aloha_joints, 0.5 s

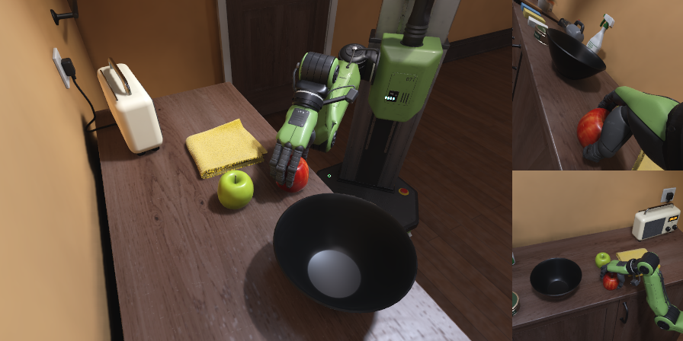R joints 69 7 89 -112 2, 663 -222 37, 16 -4 -99, 98 -14 16, 66, tips 15 7 124, 21 88 125, 4 88 125, -12 83 122. Torso joints 371. Camera 1157 -123 484, -70 -27 -66, -34 94 -2
[1.202, 0.122, 1.559, -1.954, 0.042, 0.69, 0.015, 0.007, 0.124, 0.021, 0.088, 0.125, 0.004, 0.088, 0.125, -0.012, 0.083, 0.122, 0.371]

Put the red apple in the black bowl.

[1.207, 0.122, 1.557, -1.956, 0.041, 0.54, 0.015, 0.024, 0.123, 0.020, 0.077, 0.125, 0.004, 0.082, 0.124, -0.012, 0.081, 0.122, 0.412]
